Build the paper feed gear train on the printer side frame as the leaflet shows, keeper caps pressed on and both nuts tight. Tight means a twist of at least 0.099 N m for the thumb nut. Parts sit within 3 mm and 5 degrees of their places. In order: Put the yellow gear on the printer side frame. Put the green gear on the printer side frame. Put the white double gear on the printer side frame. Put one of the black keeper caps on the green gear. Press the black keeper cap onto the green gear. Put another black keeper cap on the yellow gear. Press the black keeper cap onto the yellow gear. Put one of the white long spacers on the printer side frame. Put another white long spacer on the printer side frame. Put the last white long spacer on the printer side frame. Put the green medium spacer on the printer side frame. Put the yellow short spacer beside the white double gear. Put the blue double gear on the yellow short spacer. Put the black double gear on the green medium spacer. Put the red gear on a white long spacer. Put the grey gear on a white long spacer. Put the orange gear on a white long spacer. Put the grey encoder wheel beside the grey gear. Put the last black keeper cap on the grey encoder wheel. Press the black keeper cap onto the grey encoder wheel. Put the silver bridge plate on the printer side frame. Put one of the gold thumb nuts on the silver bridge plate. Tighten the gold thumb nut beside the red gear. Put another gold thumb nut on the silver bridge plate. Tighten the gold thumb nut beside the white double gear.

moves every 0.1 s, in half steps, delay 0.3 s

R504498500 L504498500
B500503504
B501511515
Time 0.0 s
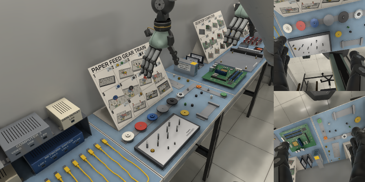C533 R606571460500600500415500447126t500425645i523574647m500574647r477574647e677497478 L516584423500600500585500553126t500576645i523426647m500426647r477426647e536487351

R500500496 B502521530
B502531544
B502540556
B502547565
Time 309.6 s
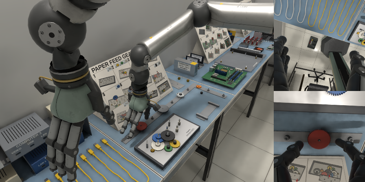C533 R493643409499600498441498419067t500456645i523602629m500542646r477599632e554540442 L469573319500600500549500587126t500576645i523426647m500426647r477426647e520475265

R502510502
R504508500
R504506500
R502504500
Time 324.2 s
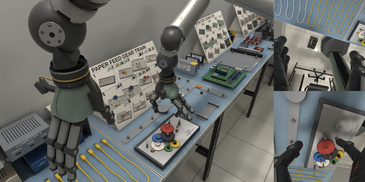C533 R520629411502600499593498462070t500455645i523601631m500543646r477600631e566515452 L469573319500600500549500587126t500576645i523426647m500426647r477426647e520475265

R502510570500478502500e528526532
R504518564500480500500e520526525
R501526550502484500500e511534519
R502536532502488502500e503540514
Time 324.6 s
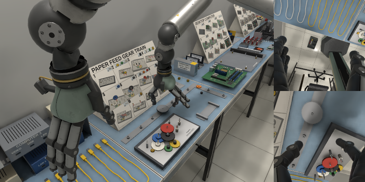C533 R520630429502600499598498479070t500455645i523601631m500543646r477602629e575519462 L469573319500600500549500587126t500576645i523426647m500426647r477426647e520475265

R503540516
R502534508500498500500
R502526502
R502516500
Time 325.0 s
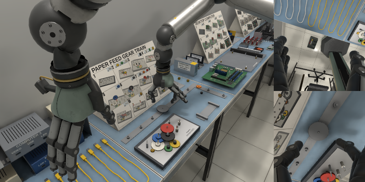C533 R520637439502600499599498490070t500455645i523601631m500543646r477602629e577526465 L469573319500600500549500587126t500576645i523426647m500426647r477426647e520475265

R502510500
hold
hold
hold
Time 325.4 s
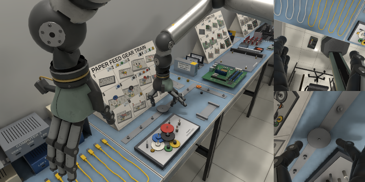C533 R520642439502600499600498491070t500455645i523601631m500543646r477602629e576529465 L469573319500600500549500587126t500576645i523426647m500426647r477426647e520475265

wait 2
R502500498
R502502498
R502506498
R502508500
R504510500
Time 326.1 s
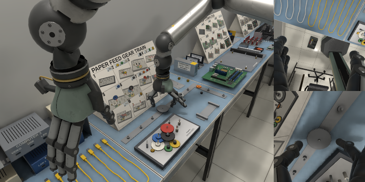C533 R520643439502600499600498491070t500455645i523601631m500543646r477602629e575529465 L469573319500600500549500587126t500576645i523426647m500426647r477426647e520475265

R504510500
R502510500
R502510500
R502508500
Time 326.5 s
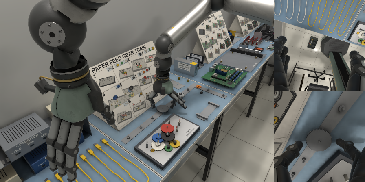C533 R520645439502600499600498491070t500455645i523601631m500543646r477602629e575530465 L469573319500600500549500587126t500576645i523426647m500426647r477426647e520475265

R502504500
hold
hold
hold
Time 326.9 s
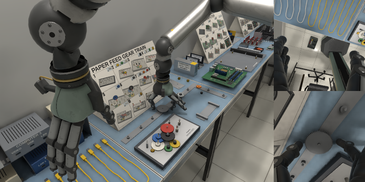C533 R520647439502600499600498491070t500455645i523601631m500543646r477602629e575532464 L469573319500600500549500587126t500576645i523426647m500426647r477426647e520475265

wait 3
R502498498t500502500i500502498m500497500
Rt500505500m500495500
Rm500495500
Rt500505500m500495500
Rt500505500m500495500
Rt500505500m500495500
Rt500505500m500495500
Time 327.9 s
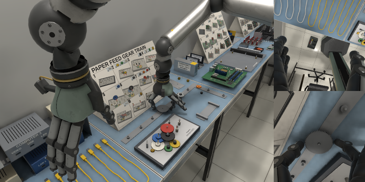C533 R520647439502600499600498491062t500459645i523600631m500538646r477602629e574532464 L469573319500600500549500587126t500576645i523426647m500426647r477426647e520475265

Rt500505500m500495500
Rt500501500i500502498m500498500
Rt500504499i500500499m500493499r500497503
Rt500505499i500497503m500491498r500494505
Rt500506499i500495504m500490498
Ri500495504r500494505
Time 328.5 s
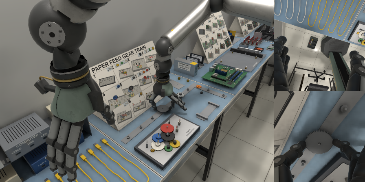C533 R520647439502600499600498491054t500463645i523600631m500535647r477602629e574532464 L469573319500600500549500587126t500576645i523426647m500426647r477426647e520475265

Ri500496503r500494505
Ri500496503r500493505
Rt500506499r500495503
hold
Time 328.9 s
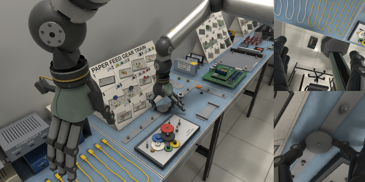C533 R520647439502600499600498491052t500463645i523595636m500533646r477596635e574532464 L469573319500600500549500587126t500576645i523426647m500426647r477426647e520475265

Rr500497502
R502496500r500494503
R502494498
R502492498
R504488500r500497502
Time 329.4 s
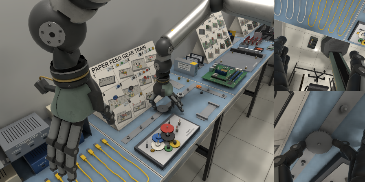C533 R520647439502600499600498491052t500463645i523591638m500533646r477589639e574532464 L469573319500600500549500587126t500576645i523426647m500426647r477426647e520475265

R504486500
R502484498
R502484500
R502484500
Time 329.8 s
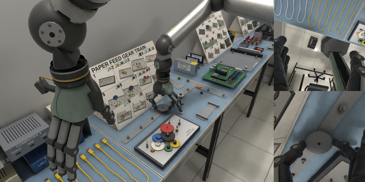C533 R520645439502600499600498491052t500463645i523591638m500533646r477583643e575530465 L469573319500600500549500587126t500576645i523426647m500426647r477426647e520475265

R502484500
R502486500
R502488502
R502492500
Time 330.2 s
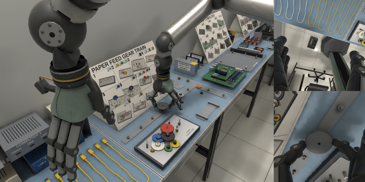C533 R520642439502600499600498491052t500463645i523591638m500533646r477582643e576529465 L469573319500600500549500587126t500576645i523426647m500426647r477426647e520475265

hold
hold
R502494500
R504490498
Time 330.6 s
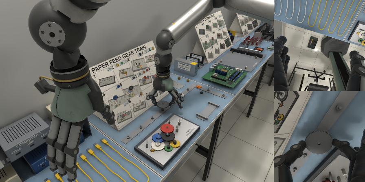C533 R520640439502600499600498491052t500463645i523591638m500533646r477582643e576528465 L469573319500600500549500587126t500576645i523426647m500426647r477426647e520475265

R506482494
R505474492500504500500
R505466488500512500500
R509464479500518500500
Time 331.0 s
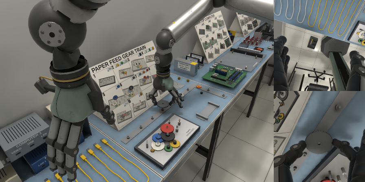C533 R521639438502600499600498491052t500463645i523591638m500533646r477582643e577527465 L469573319500600500549500587126t500576645i523426647m500426647r477426647e520475265

R516468469500524500500
R519474459500530500500
R525484450500532500500e494494494
R527492444500532500500
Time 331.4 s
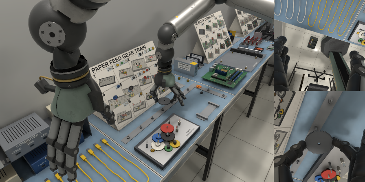C533 R522632435502600499598498481052t500463645i523591638m500533646r477582643e578524465 L469573319500600500549500587126t500576645i523426647m500426647r477426647e520475265

R526496440500534500500
R528500442500534500500
R527500450500530500500
R527502452498528498500
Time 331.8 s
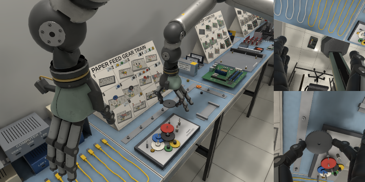C533 R527630424501600499590498457052t500463645i523591638m500533646r477582643e577523465 L469573319500600500549500587126t500576645i523426647m500426647r477426647e520474265

R523506456498522498500
R520510463500512500500
R514516471
R509518481500502500500
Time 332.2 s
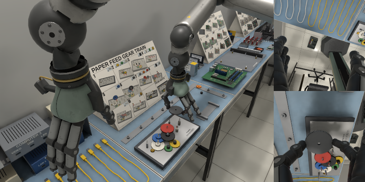C533 R532630412501600498579498438052t500463645i523591638m500533646r477582643e575525463 L469573319500600500549500587126t500576645i523426647m500426647r477426647e520475265

R505514492
R504510496
hold
hold
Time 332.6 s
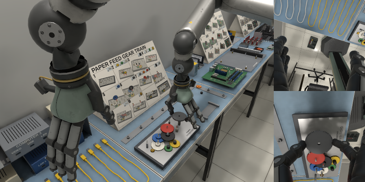C533 R534634407502600499576498435052t500463645i523591638m500533646r477582643e571529461 L469573319500600500549500587126t500576645i523426647m500426647r477426647e520475265

hold
R504500502
R506500502
R506502502
R504504502
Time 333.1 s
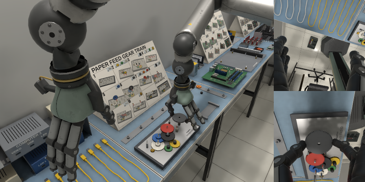C533 R534635407502600498576498435052t500463645i523591638m500533646r477582643e571529461 L469573319500600500549500587126t500576645i523426647m500426647r477426647e520475265

R502504502
R502504500
hold
R502502500
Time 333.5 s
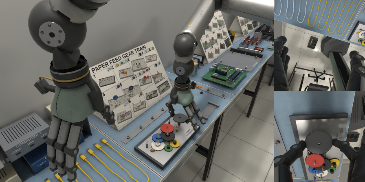C533 R535636407502600498576498435052t500463645i523591638m500533646r477582643e571530461 L469573319500600500549500587126t500576645i523426647m500426647r477426647e520475265

hold
R504502500
R502502500
R502504502
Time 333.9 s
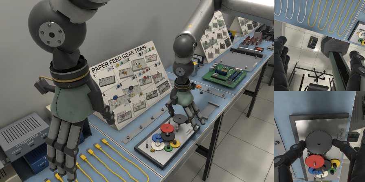C533 R535636407502600498576498435052t500463645i523591638m500533646r477582643e571530461 L469573319500600500549500587126t500576645i523426647m500426647r477426647e520475265

R502504502e498498496
R504504500
R504504500
R502504500
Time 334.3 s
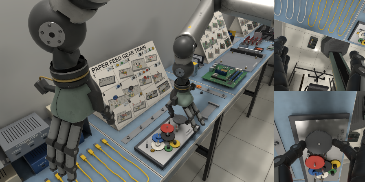C533 R535637407502600498576498435052t500463645i523591638m500533646r477582643e571531461 L469573319500600500549500587126t500576645i523426647m500426647r477426647e520475265

R502504502
R504504502
R504504500
hold
